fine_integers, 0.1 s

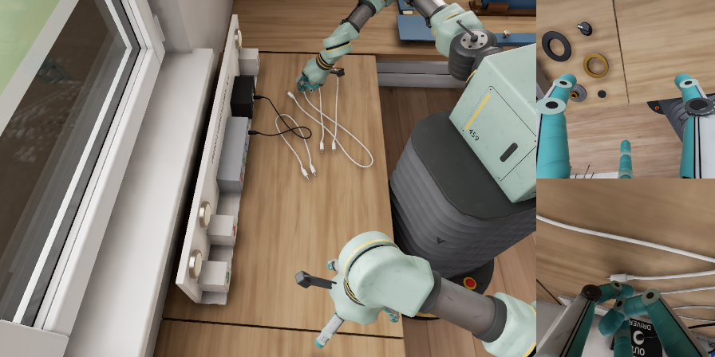R 360 -543 733, 35 -25 -90, 61 79 1, 6, tips 0 4 136, -18 -10 95, -8 -3 147. L 561 241 991, 0 0 -100, 0 -100 0, 142, tips 0 82 147, 71 -41 147, -71 -41 147. Base. Camera 716 338 1690, -11 -50 -86, -96 29 -4
35956,-54334,73272,8764,25689,-1774,603,0,386,13604,-1793,-1004,9503,-824,-259,14711,56132,24133,99093,-31401,-7,35,14210,0,8201,14657,7109,-4105,14653,-7109,-4106,14653,0,0,0

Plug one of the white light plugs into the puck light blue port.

35110,-54605,74889,8754,25682,-1775,0,0,-168,14017,-1780,-1002,9509,-97,-98,14434,56088,24158,99123,-31415,-7,31,14210,0,8202,14656,7109,-4105,14653,-7109,-4106,14653,16,-5,1
